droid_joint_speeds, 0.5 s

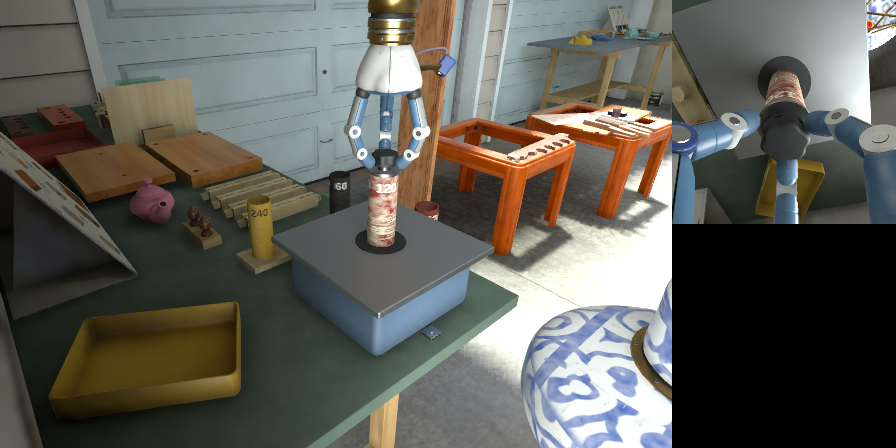R joints 35 24 64 97 -22 73 -103, 476 104 143, 0 0 -100, -72 69 0, 38, tips 0 -29 146, 22 14 147, -21 15 147. Torso joints 505. Camera 39 538 357, 69 -55 -47, -62 -78 0

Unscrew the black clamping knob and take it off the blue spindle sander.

[-0.28, -0.16, -0.44, 0.00, 0.23, -0.07, 1.86, 0.71, 0.000, 0.001, 0.000, 0.005, 0.002, -0.001, -0.006, 0.000, 0.000, 0.000]
